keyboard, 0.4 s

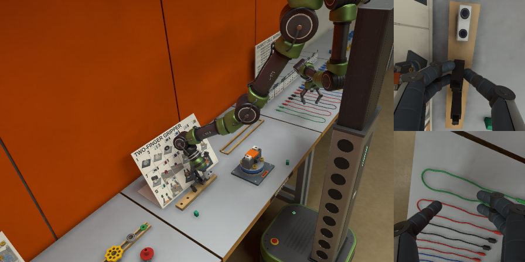R 604 961 1651, 0 100 0, -97 0 25, 54, tips 0 -36 146, 12 35 147, -12 35 147. L -83 1034 1102, 4 100 6, 77 1 -64, 12, tips 0 13 146, 12 -15 147, -12 -15 146. Base. Camera 1883, -6 56 83, 99 10 0

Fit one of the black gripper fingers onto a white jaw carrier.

L> r24 w3 e1 x12 middle 0 1 0
